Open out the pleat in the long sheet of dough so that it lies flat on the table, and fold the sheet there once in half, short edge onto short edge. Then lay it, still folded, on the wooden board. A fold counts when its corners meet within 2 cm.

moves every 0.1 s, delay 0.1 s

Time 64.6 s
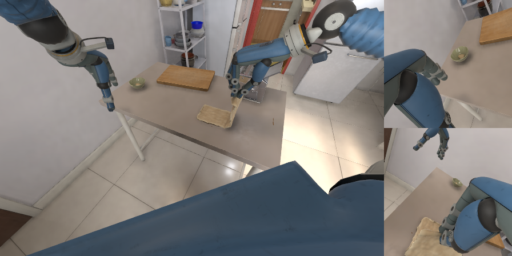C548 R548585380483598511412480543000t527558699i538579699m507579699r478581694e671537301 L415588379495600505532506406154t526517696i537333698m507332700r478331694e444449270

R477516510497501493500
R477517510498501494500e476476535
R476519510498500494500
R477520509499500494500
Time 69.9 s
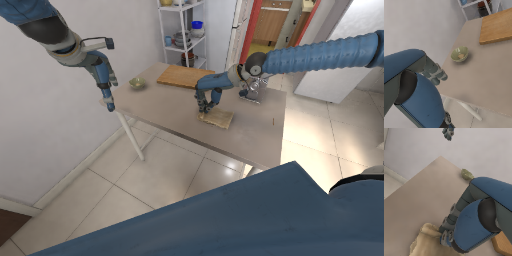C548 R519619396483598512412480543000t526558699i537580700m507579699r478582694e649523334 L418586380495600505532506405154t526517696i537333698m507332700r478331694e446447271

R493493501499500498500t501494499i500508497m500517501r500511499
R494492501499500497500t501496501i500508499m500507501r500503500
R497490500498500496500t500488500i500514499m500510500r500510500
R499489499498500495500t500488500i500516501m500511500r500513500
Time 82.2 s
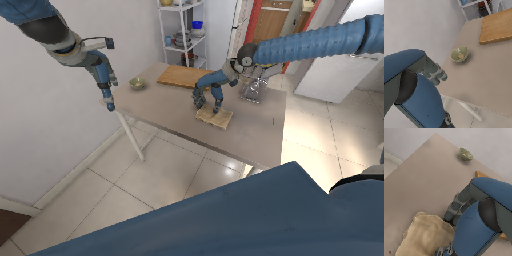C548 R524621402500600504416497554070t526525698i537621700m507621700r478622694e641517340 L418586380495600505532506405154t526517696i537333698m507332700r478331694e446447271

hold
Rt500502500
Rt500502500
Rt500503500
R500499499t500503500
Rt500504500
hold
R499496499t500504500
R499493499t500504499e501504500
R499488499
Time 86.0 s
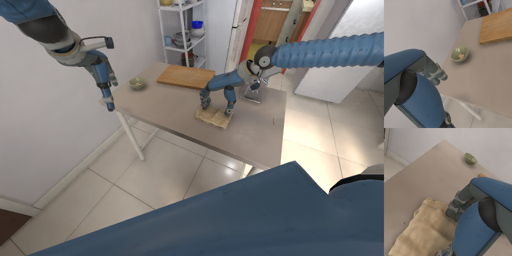C548 R536620397496600506411493545094t526515698i537634700m507635700r478636694e654523329 L418586380495600505532506405154t526517696i537333698m507332700r478331694e446447271

hold
R499500499t500499500i500502500m500502500r500501500
R498500499t500497500i500504500m501504500r500503500
Ri500505500
R497500500t500495500i500506499m501506500r500503500
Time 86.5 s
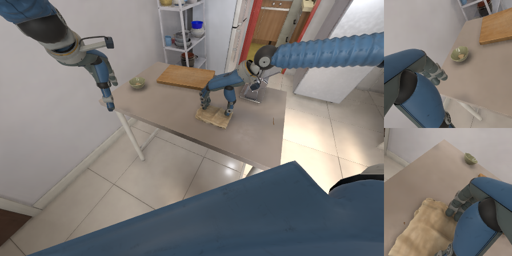C548 R536620397495600506411493545097t526513698i537636700m507636699r478638694e654523329 L418586380495600505532506405154t526517696i537333698m507332700r478331694e446447271

R497500500m500505500
R497500500t500494500i500506499m500506500r500503500
R497500500t500494500i500505500m500506500
R497500499
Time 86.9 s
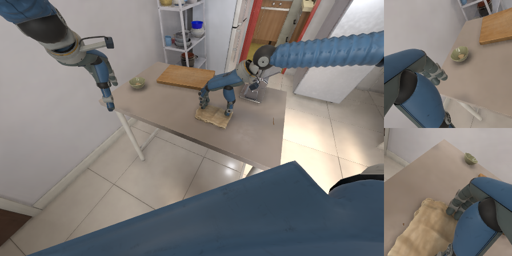C548 R535620397496600506411493545105t526510698i537641699m508640699r478641694e653523330 L418586380495600505532506405154t526517696i537333698m507332700r478331694e446447271

Rm499505501
hold
Ri500500501
Rt501499500i500499501m500502501r500498500
R499500499t501504500i500496500m500499500r500495500
Rt501509500i500494500m500498500
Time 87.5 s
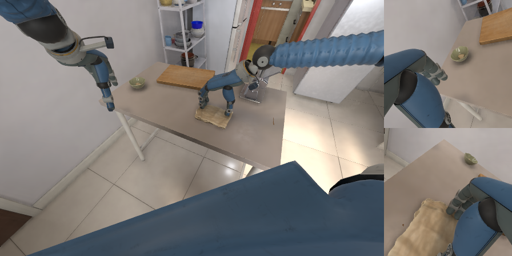C548 R535620397496600506411493545108t526508698i537643700m507641700r478641694e652523330 L418586380495600505532506405154t526517696i537333698m507332700r478331694e446447271

R499499499t501514500i500491500m500496499
R499497498m500496500r500497500
R499495498t500506500r500496500
R499491497t500503500i500495500m500496500r500494500
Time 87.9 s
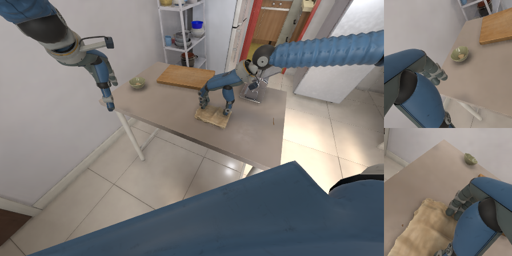C548 R535620398496600506411493545093t527518698i537636700m507637699r478636694e652523330 L418586380495600505532506405154t526517696i537333698m507332700r478331694e446447271

R500487497i500496500m500496500r500494500
R500482497t499500500r500495500
R503479495t500489500i500509500m500507501r500511500
R506479491m500508500
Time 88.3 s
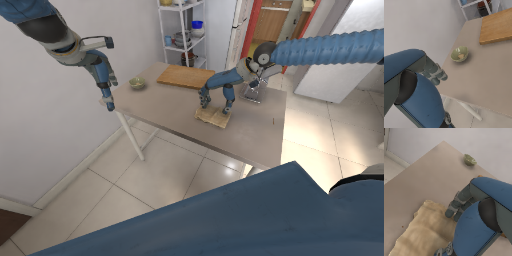C548 R535617397496600506411494545086t527520698i537631700m507633699r478629694e653522329 L418586380495600505532506405154t526517696i537333698m507332700r478331694e446447270

R512480485t500502500i500498500m500499500r500496500
R518483478t500515499i500488499m500492499r500492500
R521486473t500508500i500495500m500493500r500494500
R523491469t500509500i500493500m500489500r500493500
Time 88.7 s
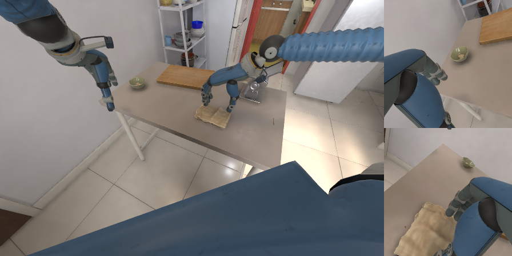C548 R538611393495600506411493545089t526519698i537632700m507635699r478631694e657522324 L418586380496600505532506405154t526517696i537333698m507332700r478331694e446447270

R521496471t500509500i500488500m500488500r500488500
R517499476t500509500i500488500m500488500r500488499
R511500484t500509500i500488500m500488500r500487499
R506500491t500508500i500495500m500489500r500494500
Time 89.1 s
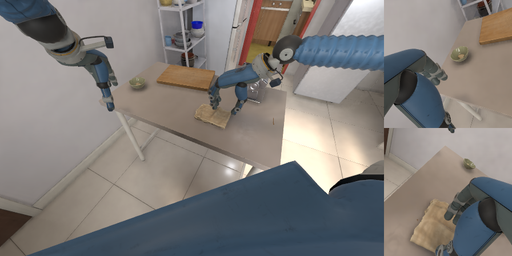C548 R542611384495600507411492545064t527530698i537620700m507621699r478620694e663530314 L416587378496600505532506406154t526517696i537333698m507332700r478331694e444448269

Rt500507500i500495500m500495500r500495500
Rt500502500i500495500m500497500r500497500
Rt500499500i500499500m499500500
Rt500506499i500496499m500497500
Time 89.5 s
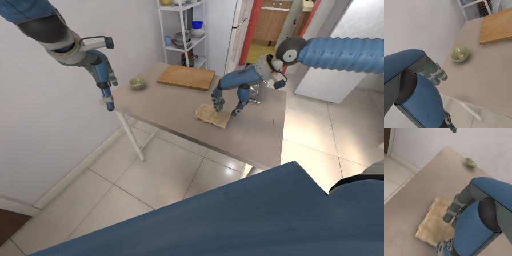C548 R544612382495600506411493545049t527538698i537613700m507612699r478613694e664531313 L416587379495600505532506406154t526517696i537333698m507332700r478331694e444449269

R500499500t499500500i500499500m500501500
R503502504498500497500t500507499i500495500m500499500
R505505508497500495500t500499500i500501500
R508509512496500493500i500501500
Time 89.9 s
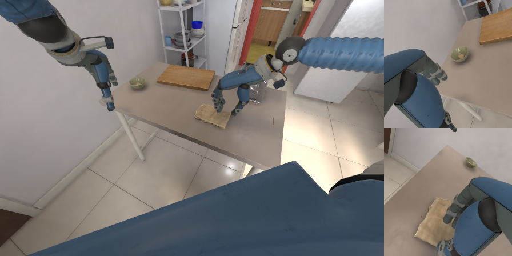C548 R544612382496600506411494545044t526540698i537610700m507611699r478611693e664530313 L416587379495600505532506406154t526517696i537333698m507332700r478331694e444449269

R508511514496500492500
R507512512497500493500e484491521
R503512509498500494500e486494519
R499511505499500496500
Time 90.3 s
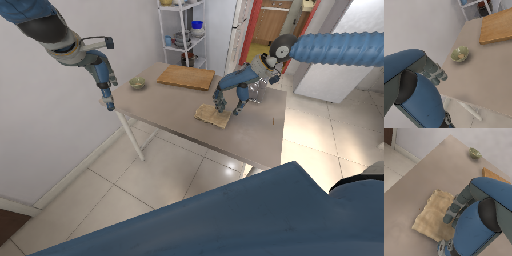C548 R550614388505600500411504545045t527540698i537610700m507610699r478611693e660524321 L418586380495600505532506405154t526517696i537333698m507332700r478331694e446446271

R497509503
R495507501
R494504501
R493502501
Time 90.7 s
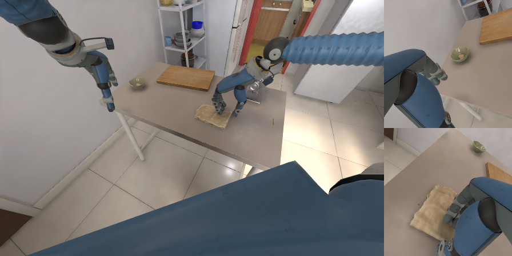C548 R550618389508600499411507545045t527540698i537610700m507610699r478611693e658524323 L418586380495600505532506405154t526517696i537333698m507332700r478331694e446447271

R493501501
R493500502
R493499502
R493498502
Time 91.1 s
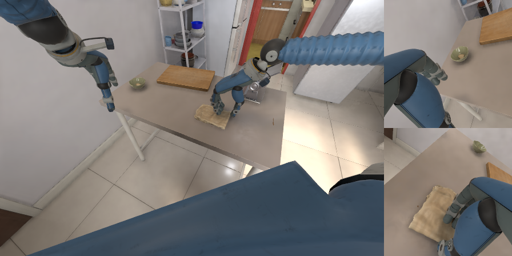C548 R548619390508600499411507545044t527540698i537610700m507610699r478611693e657523325 L418586380495600505532506405154t526517696i537333698m507332700r478331694e446447271

R494498502m500501500
hold
R497498500i501500500m501502501
hold
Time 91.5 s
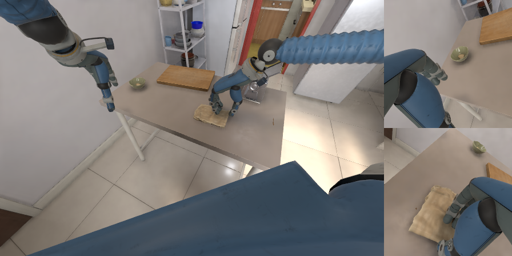C548 R546619391508600499411507545044t527540698i537610700m507610699r478611693e655522327 L418586380495600505532506405154t526517696i537333698m507332700r478331694e446447271

hold
hold
R499495499
R499491499m499501500
R499486500i499501500
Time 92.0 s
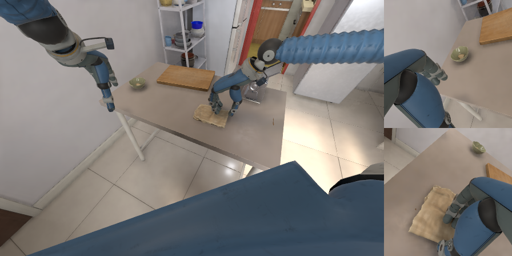C548 R546619391507600499411507545045t527540698i538610700m508611700r478611693e655522327 L418586380495600505532506405154t526517696i537333698m507332700r478331694e446447271

R497483502
R493483507m500499499
R486484513
R478487523m500499500
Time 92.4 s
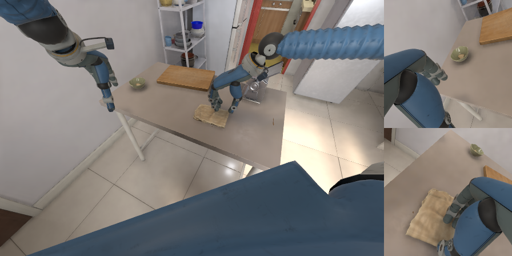C548 R544614392507600500411507545045t527540698i537611700m507611699r478611693e655521327 L418586380495600505532506405154t526517696i537333698m507332700r478331694e446447271

R471491531
R466497536e459489536
R464502537e457493536
R468506534e461499532
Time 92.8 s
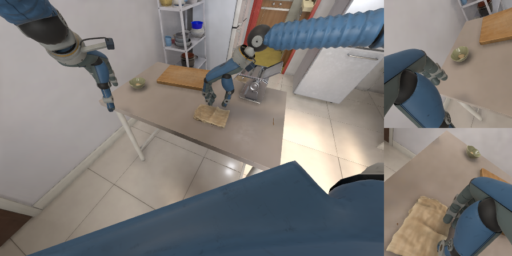C548 R534612404508600498411508545045t527540698i537611700m507610700r478611693e642515338 L418586380495600505532506405154t526517696i537333698m507332700r478331694e446447271

R473509528
R482511520
R489513511
R495512505
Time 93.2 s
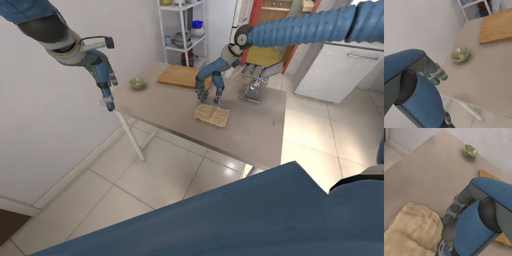C548 R528615411508600498411509545045t527540698i537611700m507610700r478611693e634514344 L418586380495600505532506405154t526517696i537333698m507332700r478331694e447447270

R497510501
R499506499
hold
hold
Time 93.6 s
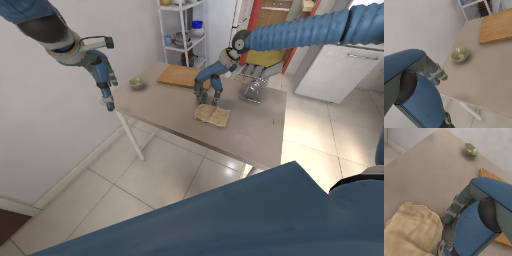C548 R527619412508600499411507545045t527540698i537611700m507610700r478611693e633515345 L418586380495600505532506405154t526517696i537333698m507332700r478331694e446446270

hold
hold
R500499498
R500500497
R500502497
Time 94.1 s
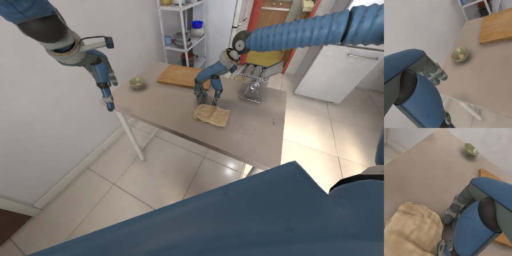C548 R527619412507600499411507545045t527540698i537611700m507610700r478611693e633515345 L418586380495600505532506405154t526517696i537333698m507332700r478331694e446447270

R500502497
R500502498
R500502498
Ri501499500
